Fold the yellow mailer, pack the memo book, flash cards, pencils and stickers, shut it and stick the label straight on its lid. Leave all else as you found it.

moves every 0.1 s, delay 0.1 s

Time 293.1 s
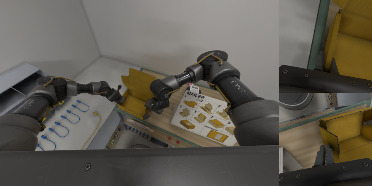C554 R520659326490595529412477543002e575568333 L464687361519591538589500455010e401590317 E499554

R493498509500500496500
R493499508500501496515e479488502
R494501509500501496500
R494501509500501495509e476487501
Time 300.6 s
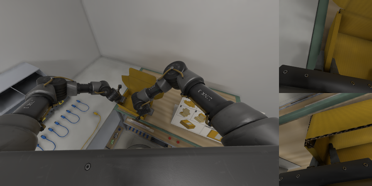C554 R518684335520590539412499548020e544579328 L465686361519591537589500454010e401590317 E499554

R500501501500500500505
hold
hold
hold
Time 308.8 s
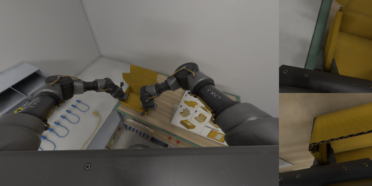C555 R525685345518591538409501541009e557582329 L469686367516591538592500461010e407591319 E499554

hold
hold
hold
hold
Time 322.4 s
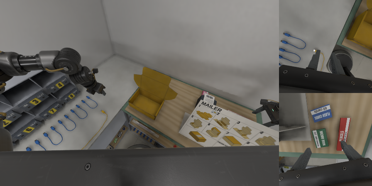C555 R693653299498600495533505594087e658558260 L437635342508597521593501463031e376552310 E499554

R510500468500504500500 L505500501 B506500512
R509500474500503500500 L506499503500502500500 B504500509
R507500480500502500500 L507499504
R505500484500502500500 L508500504500502500500
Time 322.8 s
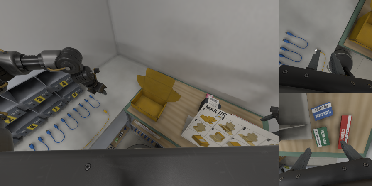C555 R696653289498600495537505593087e660558251 L439635343508597521592501461031e378552311 E499554

R504500486500502500500 L508500503
R503500490 L506500502500501500500
R502500494500501500500 L503500501500501500500
hold
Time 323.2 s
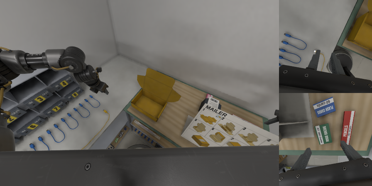C555 R697654285498600495539505592087e660558248 L441635344509597521591501459031e380552313 E499554

hold
hold
R500499500 L500502500
Re500505497 L500506500e500506500
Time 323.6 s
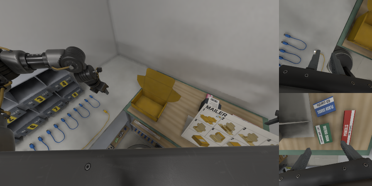C555 R697653285498600495539505592087e660558248 L442635344509597521591501459031e380552313 E499554

R500499500e500511495 L500511500e500512500
Re501515494 L500515500e500516500
Re500515495 L500516500e500516500
R500500500e500514496 L500515500e500515500
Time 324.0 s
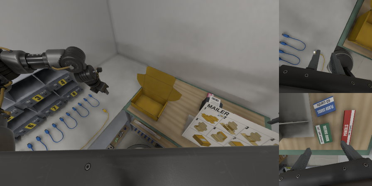C555 R697648285498600495539505592087e660558246 L442635344509597521591501459031e380552313 E499554

R500501499e500512497 L499512500e500512500
L500506500
hold
hold
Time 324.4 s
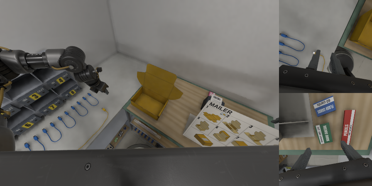C555 R697645285498600495539505592087e660558245 L442635344509597521591501459031e380552313 E499554

hold
R499514499
R498529498500500500503
R498539496
R498538497
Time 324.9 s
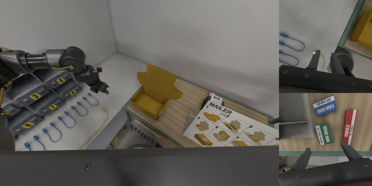C555 R697652284498600495539505592090e660558247 L442635344509597521591501459031e380552313 E499554

R497538497500500500496
R496537497
R497537496
R497535497
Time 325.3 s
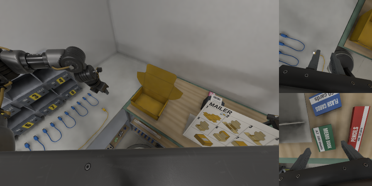C555 R696667283498600495539506592086e659561253 L442635344509597521591501459031e380552313 E499554

R498523498500499500500
R499510499
hold
hold
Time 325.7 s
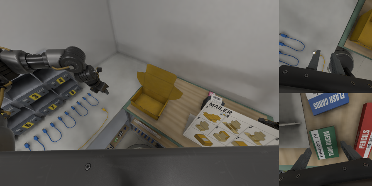C555 R695675282498600494538506592086e658564256 L442635344509597521591501459031e380552312 E499554

hold
R500501500
R501503499
R501505499
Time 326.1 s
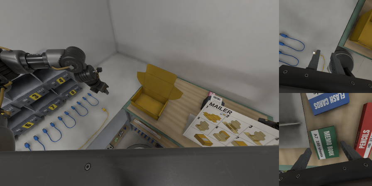C555 R695675282498600495538506592086e659564256 L442635344509597521591501459031e380552313 E499554

R501506499
R500507500
R501508499
R501507500501500500500
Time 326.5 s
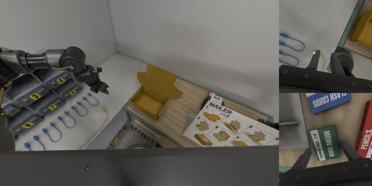C555 R696678282498600495538506592086e658566258 L442635344509597521591501459031e380552313 E499554

R501507499
R500506500
R500505500e499507500
R500503500
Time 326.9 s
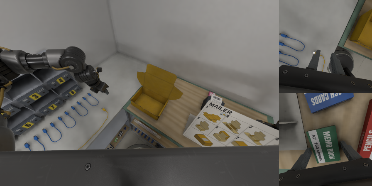C555 R696680282497600495538505592086e658567258 L442635344509597521591501459031e380552313 E499554

hold
hold
R500500500500500500494
hold
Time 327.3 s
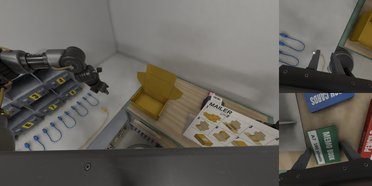C555 R696681282498600495538505592086e658568258 L442635344509597521591501459031e380552313 E499554

R500500500500500500494
hold
R499500500500500500494
hold
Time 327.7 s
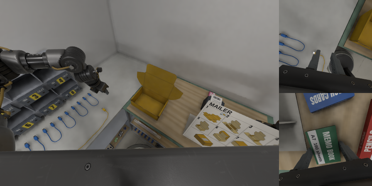C555 R696681282498600495538505592074e658568258 L442635344509597521591501459031e380552313 E499554

R499500500500500500494
hold
hold
R501482503
R502465505
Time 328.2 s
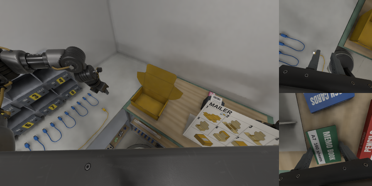C555 R696680282498600495538505592073e658567257 L442635344509597521591501459031e380552313 E499554

R503453507499501500500
R498455508 L499500499
R485463515
R472473523500501500500
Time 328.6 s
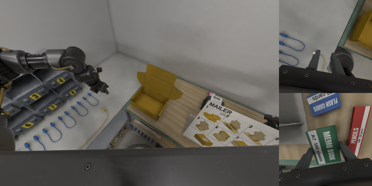C555 R695663286498600495539506592073e660560252 L442635344509597521591501459031e380552313 E499554

R462478530500502500500
R460478531
R459477531500502501500
R459477531500502501500
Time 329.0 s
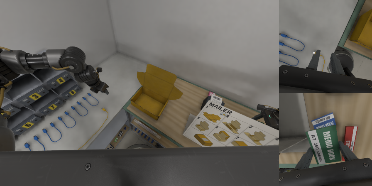C555 R680654297498600495541506591073e660558251 L442635344509597521591501459031e380552313 E499554

R458478532500502501500
R457479532500502500500
R458479531500502500500
R458478530500502500500
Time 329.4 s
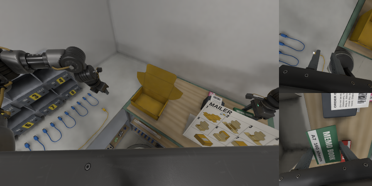C555 R663646310498600495544505590073e659557257 L442635344509597521591501459031e380552313 E499554

R457479527500502501500
R454480524500502500500e495492523
R452482521500502500500e494487523
R451482522501502500500e491482526
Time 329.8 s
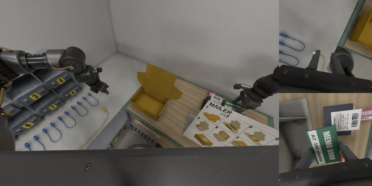C555 R646638319498600496547505588073e657555266 L442635344509597521591501459031e380553313 E499554

R450483522501502500500e489478529
R450483522e486475533
R450483523501501500500e483473535
R451483524501502500500
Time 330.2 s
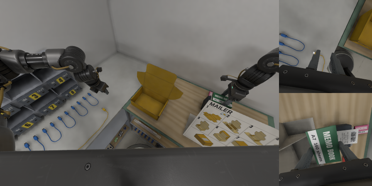C555 R627632328499600497549503587073e651545278 L442635344509597521591501459031e380552313 E499554

R451484524501502500500
R451483523501502500500e475479535
R452483523e471475535
R452483521502502500500
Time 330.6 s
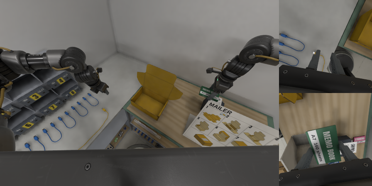C555 R608625337499600498551502586073e642536292 L442635344509597521591501459031e380552313 E499554

R449486510501503500500
R447489496501504500500e477487524
R447490487500504500500
R448490485500503500500e474483520
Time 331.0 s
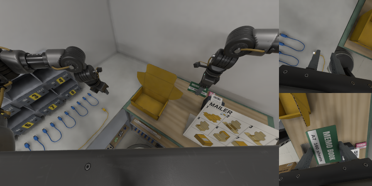C555 R588621338500600500555500584073e632532302 L442636344509597521591501459031e380553313 E499554

R452495482e473483518
R457499479499501501500
R460502476
R462504475e475496518
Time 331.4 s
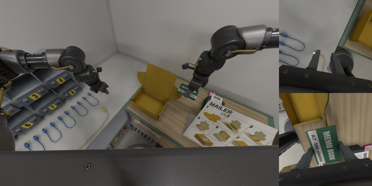C555 R570619330500600500557501582073e622526309 L442635344509597521591501459031e380552313 E499554

R462504475
R460504479500500500500
R457509494
R457515510
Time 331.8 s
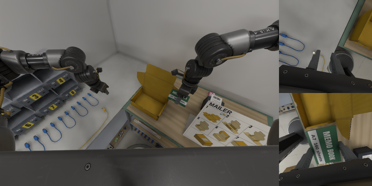C554 R554622323500600500557500582073e609526318 L442635344509597521591501459031e380552313 E499554

R456519521
R456520523e454514522
R456521523
R456520522
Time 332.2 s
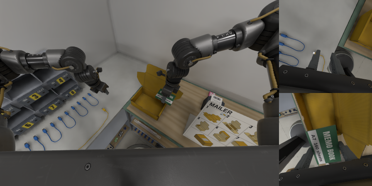C555 R537629331500600499557501582073e591531327 L442635344509597521591501459031e380552312 E499554

R456520522
R456519522
R456519522
R458520522
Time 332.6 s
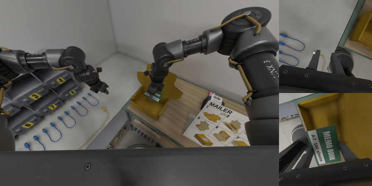C555 R520637339500600499557501582073e573539332 L442635344509597521591501459031e380552313 E499554

R469528518
R482536514
R491541511
R495540511
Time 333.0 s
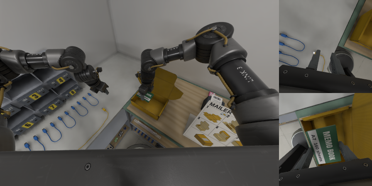C555 R511650345500600499557501582073e562550333 L442635344509597521591501459031e380552313 E499554

R497526507
R500511503
hold
hold
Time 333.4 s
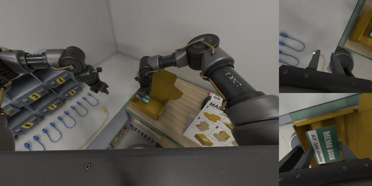C555 R510657347500600499557501582073e560555333 L442635344509597521591501459031e380552312 E499554

R500499500
R500506501
R500518503
R501529503
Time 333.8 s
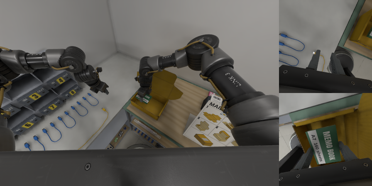C555 R510658347500600499557501582073e560556333 L442635344509597521591501459031e380552313 E499554

R501532504e493522498
R502533503501499500500
R502532504
R502526503
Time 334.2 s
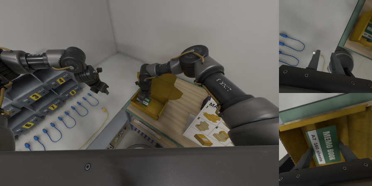C555 R510673349500600499556500583073e557567332 L442636344509597521591501459031e380553313 E499554

R500513502
hold
hold
hold
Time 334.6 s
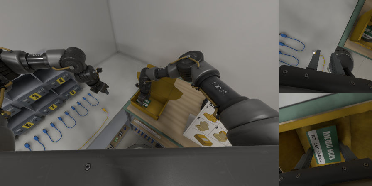C555 R510677349500600500556500583073e556570332 L442636344509597521591501459031e380553313 E499554

hold
R501502499
R500504499
R500506498
R500506498
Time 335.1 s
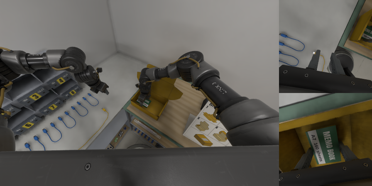C555 R510678349500600500556500583073e556571332 L442636344509597521591501459031e380553313 E499554

R500506498500501500500
R500506499
R500505499
R501505499
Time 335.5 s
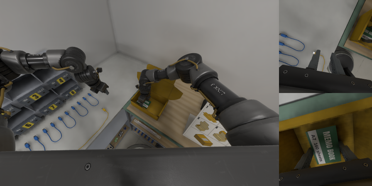C555 R510680349500600500557500582073e556573331 L442636344509597521591501459031e380553313 E499554

R500499500
R500499500
hold
hold
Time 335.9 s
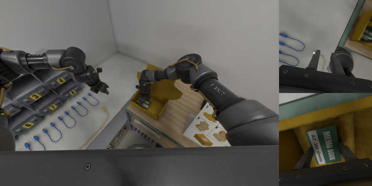C555 R510680349500600500557500582073e556573331 L442636344509597521591501459031e380553313 E499554

hold
hold
R500500500500500500515
hold
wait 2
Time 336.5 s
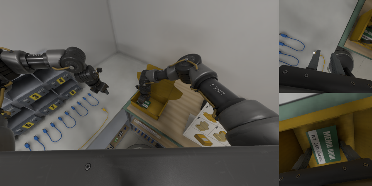C555 R510680349500600500557500582088e556573331 L442636344509597521591501459031e380553313 E499554

R500496499
R500483499
R500469498
R500462497
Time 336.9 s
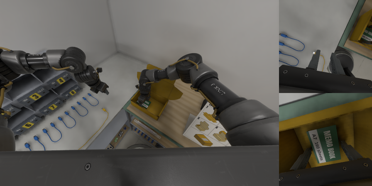C555 R510676348500600500557500582088e557569332 L442636344509597521591501459031e380553313 E499554

R499462496
R500462497e508471502
R501461496
R505460493
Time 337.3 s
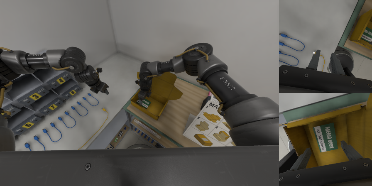C555 R510664348500600500557500582088e560562333 L442636344509597521591501459031e380553313 E499554

R509460489
R511459488e518467499
R513460486500499500503
R524466483500496500500
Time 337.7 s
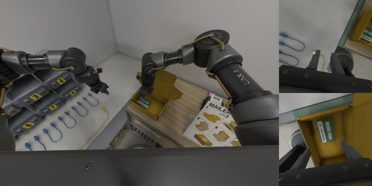C555 R513648344500600500557500582088e566550333 L442636344509597521591501459031e380553313 E499554

R535475481499493500493
R543483480499491500500
R545484479499490500496
R544483478499490500500e544482488
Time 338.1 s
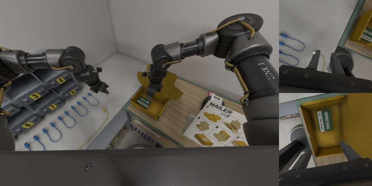C555 R527635336499600500549500587083e584539330 L442635344509597521591500459031e380552313 E499554

R542483477499490500500
R542483477500490500500
R542483477500491500496
R543482479499491500500
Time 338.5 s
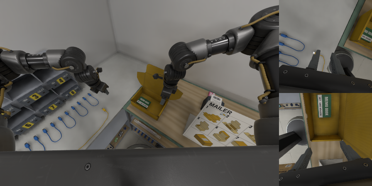C555 R544629328499600500536500593079e601533324 L442635344509597521591500459031e380553313 E499554

R543483484499490500500
R544488500499487499500e541491475
R544493515500485499497
R544495524500483499507
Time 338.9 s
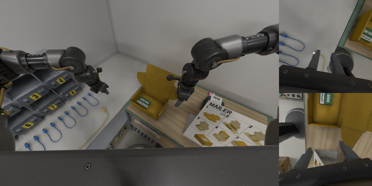C554 R560624324499600500522501598076e617530315 L442635344509597521591501459031e380553313 E499554

R544496525500483500500
R544496524500483500500
R545497521500483500500e523500480
R545501515501482499500
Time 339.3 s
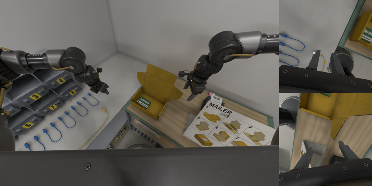C555 R578622333499600499499501600076e629531305 L442636344509597521591501459031e380553313 E499554

R545505510501483499503
R544509506500483499500
R544509506500483500495
R544509505500482500500
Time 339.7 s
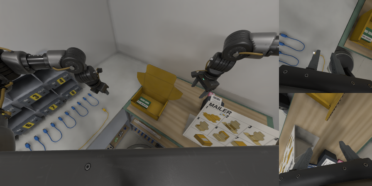C555 R595625338499600499476501597079e637535298 L442636344509597521591501459031e380553313 E499554

R544509503501483500500
R543511493501484499500e518507476
R544513483501484499500
R544515477500485500500
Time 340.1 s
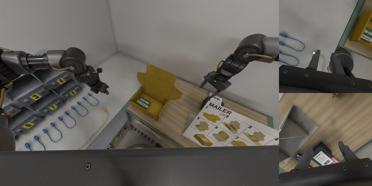C555 R612628337499600499455501589074e644537288 L442635344509597521591501459031e380553312 E499554

R544515477500485500500
R543515478500485500500
R543515477500484499500
R543515477500484499500
